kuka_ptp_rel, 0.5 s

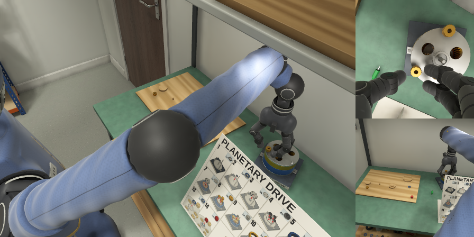R joints 143 29 -147 82 -73 46 -170, 840 -390 117, 0 0 -100, 46 -89 0, 28, tips 0 -26 176, 15 25 178, -15 25 178. Torso joints 340. Base. Camera 293 -747 844, 34 62 -71, 87 -49 -2

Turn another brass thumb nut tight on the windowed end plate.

GRIP(5.3)
SET_thumb({thumb_x 0.0, thumb_y 17.1, thumb_z -3.2})
SET_index({index_x 0.0, index_y -15.2, index_z -5.2})
